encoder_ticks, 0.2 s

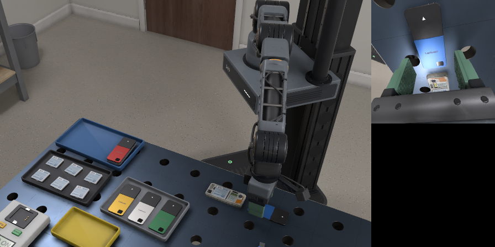R joints -63 69 43 0 68 -72, 343 564 35, -1 0 -100, 70 71 0, 64. Torso joints 526. Camera 749 1183 887, -24 -73 -64, -95 31 0
1328,2838,2534,2052,2820,1227,64,526

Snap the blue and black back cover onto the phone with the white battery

1326,2860,2528,2050,2805,1233,64,526
